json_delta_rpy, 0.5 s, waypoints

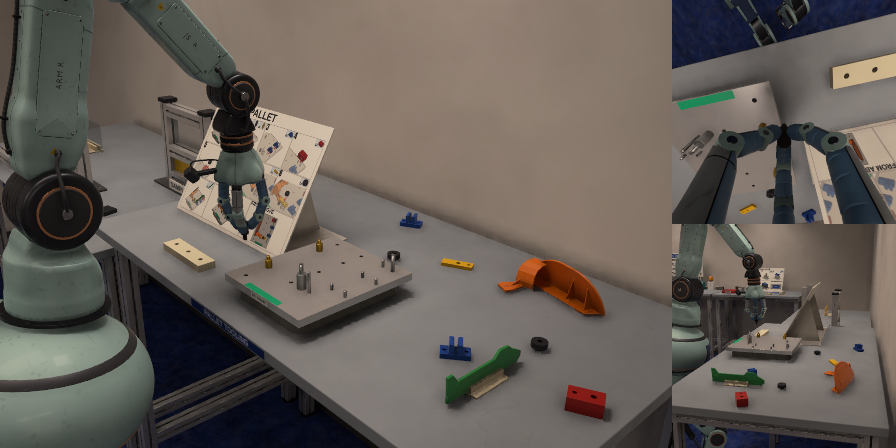R 279 -137 128, 4 -1 -100, 91 40 4, 10, tips 0 -12 146, 11 6 146, -12 7 146. Base. Camera -710 -790 612, 84 39 -38, 43 -90 1

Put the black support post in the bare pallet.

{"arm": {"position": {"x": -31.2, "y": -112.4, "z": -31.8}, "rotation": {"roll": 0.1, "pitch": 2.0, "yaw": -18.2}, "grip": 0.00, "thumb": {"thumb_x": 0.0, "thumb_y": 15.5, "thumb_z": -8.7}, "index": {"index_x": -20.3, "index_y": -11.1, "index_z": -13.8}, "middle": {"middle_x": 21.0, "middle_y": -11.1, "middle_z": -13.9}}}
